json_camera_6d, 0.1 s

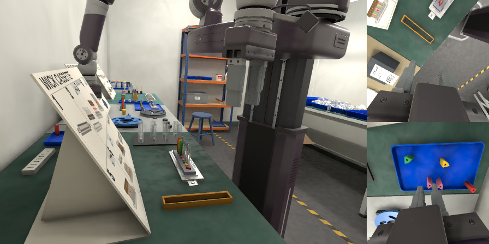R -354 -19 817, -6 97 24, -92 4 -38, 17. L 115 -44 418, -6 97 24, 76 -11 64, 50. Base. Camera 284, 6 -97 -24
{"right": {"position": [-0.354, -0.019, 0.817], "rotation": [0.380, 0.241, -0.893, -0.924, 0.041, -0.381], "gripper": 0.017}, "left": {"position": [0.115, -0.044, 0.418], "rotation": [-0.648, -0.223, 0.728, 0.759, -0.110, 0.642], "gripper": 0.050}, "base": [0.000, 0.000, 0.000]}

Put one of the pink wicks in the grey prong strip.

{"right": {"position": [-0.357, -0.010, 0.817], "rotation": [0.379, 0.246, -0.892, -0.923, 0.037, -0.382], "gripper": 0.017}, "left": {"position": [0.115, -0.044, 0.418], "rotation": [-0.648, -0.223, 0.728, 0.759, -0.110, 0.642], "gripper": 0.050}, "base": [0.000, 0.000, 0.000]}
